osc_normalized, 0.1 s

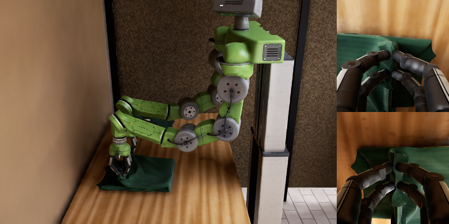R 560 -107 888, 5 0 -100, -100 0 -5, 2, tips 19 -6 145, 18 12 145, -18 14 146, -18 -4 147. L 561 84 889, 5 0 -100, 100 0 5, 1, tips 18 6 145, 18 -11 145, -18 -12 146, -18 6 146. Base. Camera 274 1456 1731, 4 -93 -37, -100 -3 -3

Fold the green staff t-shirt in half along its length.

[0.030, -0.003, -0.042, -0.005, 0.013, 0.001, 1.00, 0.000, 0.000, 0.000, 0.000, 0.000, 0.000, 0.000, 0.000, 0.000, 0.000, 0.000, 0.000, 0.033, -0.005, -0.043, 0.005, 0.011, -0.001, 1.00, 0.000, 0.000, 0.000, 0.000, 0.000, 0.000, 0.000, 0.000, 0.000, 0.000, 0.000, 0.000, 0.000, 0.000, 0.000]
